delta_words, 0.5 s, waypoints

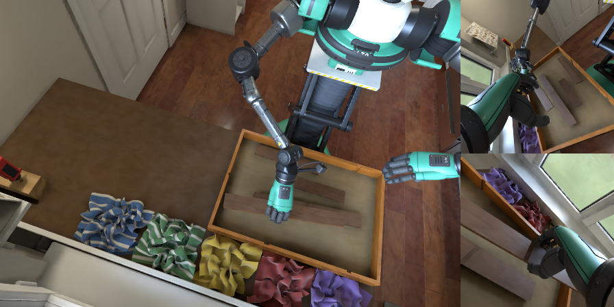R 235 914 283, 1 100 0, -11 1 -99, 44, tips 15 18 124, 21 76 126, 4 77 125, -13 76 122, -28 72 109. L 526 673 314, 0 100 0, 95 0 -30, 69, tips 15 -5 124, 21 -89 125, 4 -88 125, -12 -88 121, -27 -88 109. Base. Camera 1764, 6 88 47, 100 -7 0

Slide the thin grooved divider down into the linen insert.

R right 11 up 10 away 7 tipaway 4 cw 9 tipright 1 close 15t500533490i499480496m500491498r500496500l500500500 L left 3 down 3 near 1 close 14t500493500i500506500m500506500r500505501l499500500 B500500500
